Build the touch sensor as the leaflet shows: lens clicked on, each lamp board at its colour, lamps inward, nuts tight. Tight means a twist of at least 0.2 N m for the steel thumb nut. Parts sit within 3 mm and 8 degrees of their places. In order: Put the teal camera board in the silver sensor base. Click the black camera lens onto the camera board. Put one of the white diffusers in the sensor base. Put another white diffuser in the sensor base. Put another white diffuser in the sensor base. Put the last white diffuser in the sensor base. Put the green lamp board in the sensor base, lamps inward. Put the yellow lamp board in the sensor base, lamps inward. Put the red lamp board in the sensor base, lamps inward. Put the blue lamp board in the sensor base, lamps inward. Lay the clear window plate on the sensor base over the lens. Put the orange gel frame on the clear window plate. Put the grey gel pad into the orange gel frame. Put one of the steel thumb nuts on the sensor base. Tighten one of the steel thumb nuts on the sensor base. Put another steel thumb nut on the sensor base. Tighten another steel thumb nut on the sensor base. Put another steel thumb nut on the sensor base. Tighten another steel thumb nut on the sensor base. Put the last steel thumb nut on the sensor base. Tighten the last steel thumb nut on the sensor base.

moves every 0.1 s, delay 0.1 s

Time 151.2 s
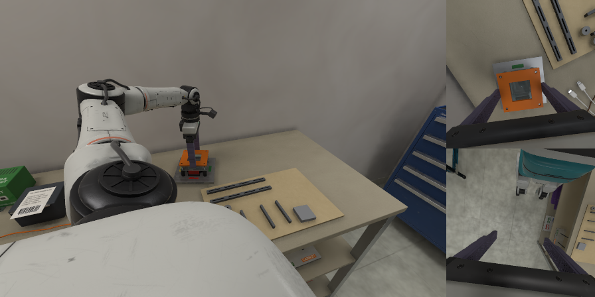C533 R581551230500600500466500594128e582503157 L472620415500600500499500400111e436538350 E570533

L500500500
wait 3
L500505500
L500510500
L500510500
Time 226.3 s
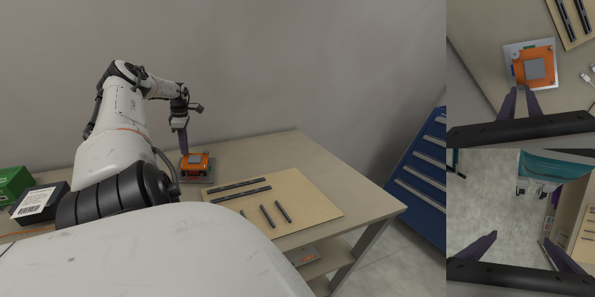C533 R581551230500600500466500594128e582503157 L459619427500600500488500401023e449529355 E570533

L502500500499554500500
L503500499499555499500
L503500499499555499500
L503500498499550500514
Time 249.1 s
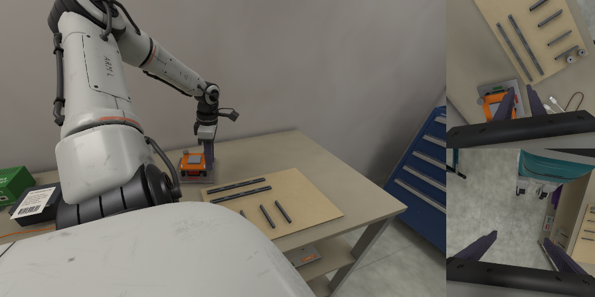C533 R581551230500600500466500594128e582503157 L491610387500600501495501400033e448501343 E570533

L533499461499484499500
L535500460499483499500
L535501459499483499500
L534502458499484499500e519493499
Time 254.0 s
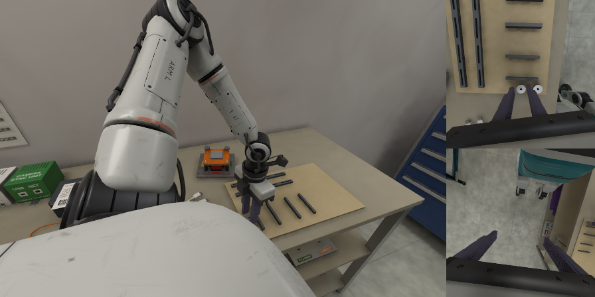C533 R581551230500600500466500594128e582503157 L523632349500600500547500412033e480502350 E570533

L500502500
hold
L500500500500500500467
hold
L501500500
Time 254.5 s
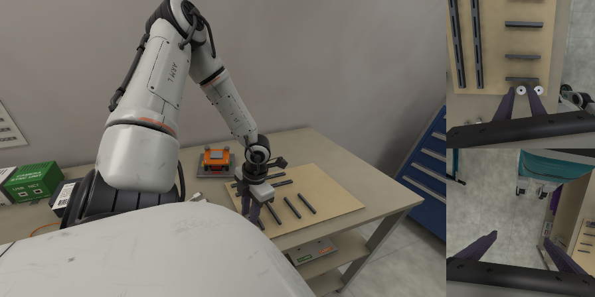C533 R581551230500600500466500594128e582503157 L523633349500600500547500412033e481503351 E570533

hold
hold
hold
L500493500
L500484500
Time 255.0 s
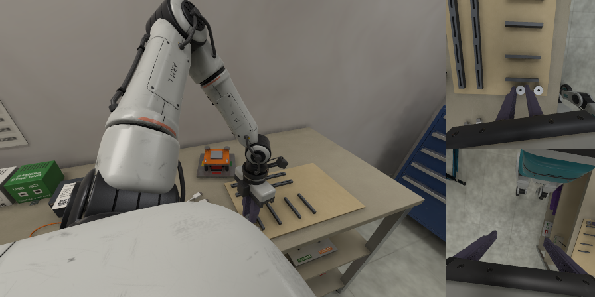C533 R581551230500600500466500594128e582503157 L523633349500600500547500412023e481503351 E570533

L500475500500497500500
L500471501500493500500
L499472502500487500500
L497476504500483501500
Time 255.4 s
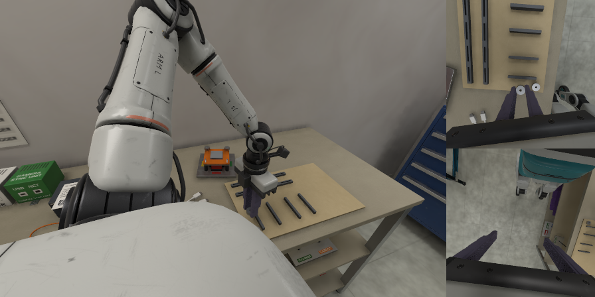C533 R581551230500600500466500594128e582503157 L523623349501600500552500415023e475498347 E570533

L497479507500482501500
L497480509500481500500e488493493
L496482512500481500500e484499497
L495486516500482500500
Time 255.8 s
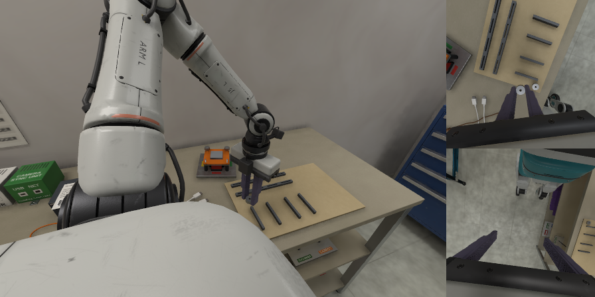C533 R581552230500600500466500594128e582503157 L522613352500600500573500432023e469493343 E570533

L495490519500482500500
L495492520500481501500
L495495521500481501500
L495498521500482500500
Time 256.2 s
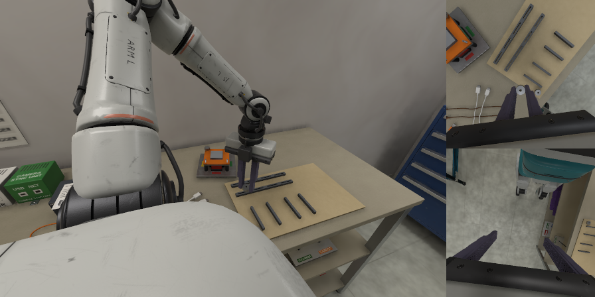C533 R581552230500600500466500594128e582503157 L520608360500600500590500456023e465492342 E570533

L495499521500482500500
L495499521501482500500
L495499521501482500500
L494499522501481500500
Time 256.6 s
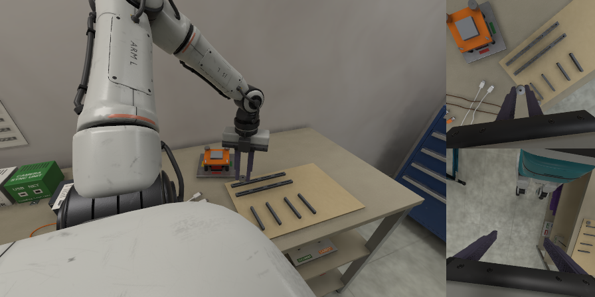C533 R581552230500600500466500594128e582503157 L517607369500600499599500483023e465493343 E570533

L492501522500481500500
L492501522500482500500
L492500522500482500500
L492500522501482500500
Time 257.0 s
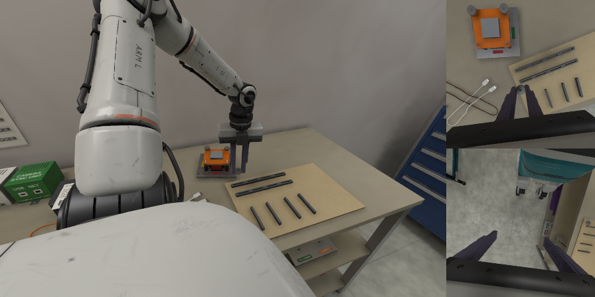C533 R581552230500600500466500594128e582503157 L514607379501600500599500512023e466495344 E570533

L493500522501481501500
L494500522500481501500
L495500521500482500500
L493500520501482500500
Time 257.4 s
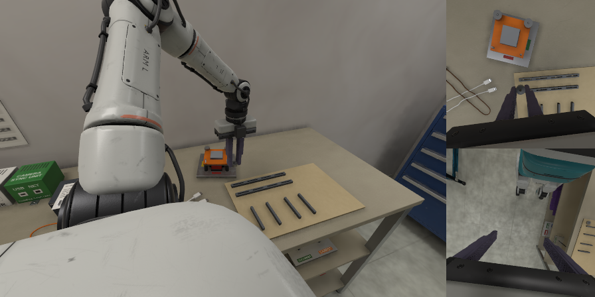C533 R581552230500600500466500594128e582503157 L511607389500600500592500540023e468497346 E570533

L492500521501482500500
L493500522500482500500
L494500522500481500500
L495501522501481500500
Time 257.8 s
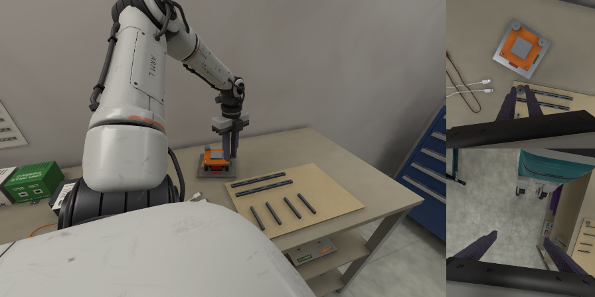C533 R581552230500600500466500594128e582503157 L508608399500600500577500564023e470500348 E570533

L495504521501482500500
L495508519500482500500
L496512514500483500500
L497515508501484500500
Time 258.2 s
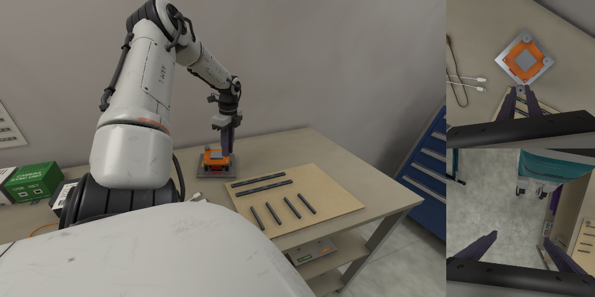C533 R581552230500600500466500594128e582503157 L506609408500600500555500584023e473505352 E570533

L499512504501489500500
L500509502500494500500
hold
L500501501500499499500
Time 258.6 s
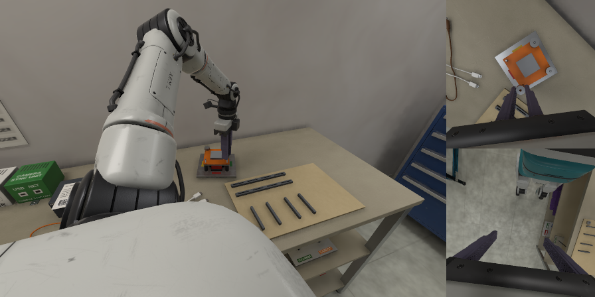C533 R581552230500600500466500594128e582503157 L505615410500600500539500592023e476508353 E570533

L500500500
hold
hold
hold
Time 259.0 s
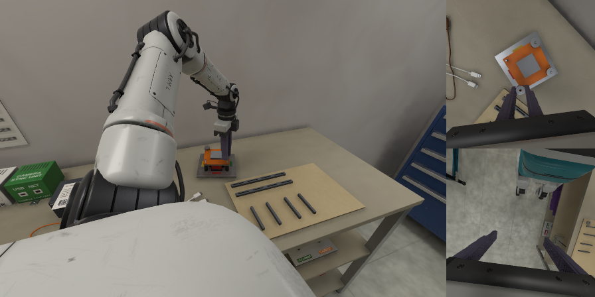C533 R581552230500600500466500594128e582503157 L505615410501600500538500592023e475508354 E570533

hold
L501498501
L502497502
L503499503
L502501503
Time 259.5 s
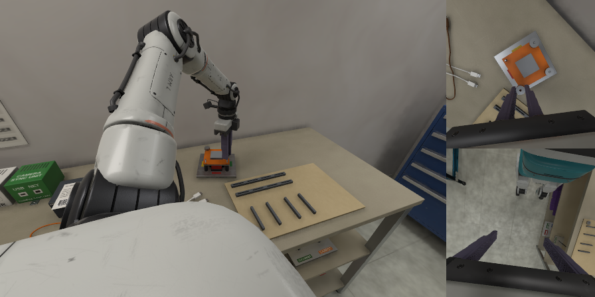C533 R581552230500600500466500594128e582503157 L506615411501600500538499592023e475509354 E570533

hold
L500500501
hold
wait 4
L500503499
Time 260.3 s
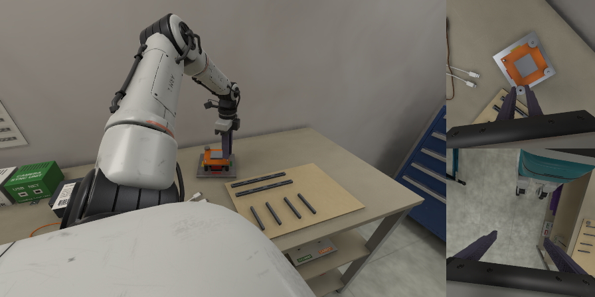C533 R581552230500600500466500594128e582503157 L506615412501600500538500592023e476510354 E570533

L500506499500499500500
L501505499
L502501500
L501500501
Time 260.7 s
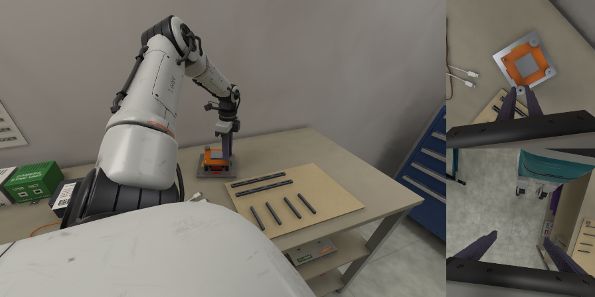C533 R581552230500600500466500594128e582503157 L506617411501600500538500593023e476510354 E570533

L500501502
L499502502
L498503502
L498502501
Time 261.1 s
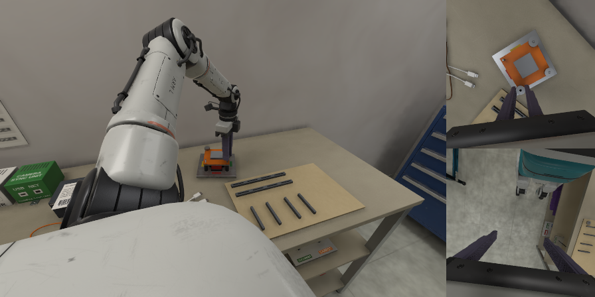C533 R581552230500600500466500594128e582503157 L506617412501600500538500593023e477511355 E570533

L499501499
L500502499
L501502500
L501501500
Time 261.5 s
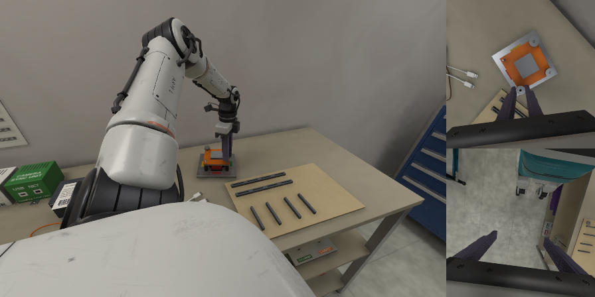C533 R581552230500600500466500594128e582503157 L506618412501600500538500593023e476511355 E570533

hold
hold
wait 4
L500503500
L500505500500504500500
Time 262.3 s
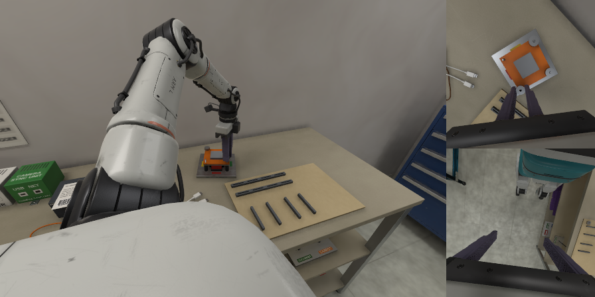C533 R581552230500600500466500594128e582503157 L506618412501600500538500593023e477511355 E570533

L500504501500523500500
L500502501500543500500
L500501501500552500500
L500501501500553500500
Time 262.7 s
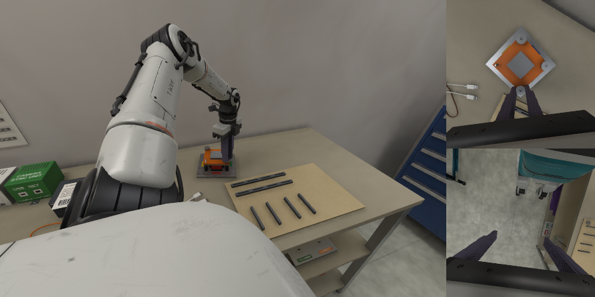C533 R581552230500600500466500594128e582503157 L506620412500600500567500574023e474514356 E570533

L500501501500553500500
L499501501500554500500
L499501501500554499500
L500500501500553500500
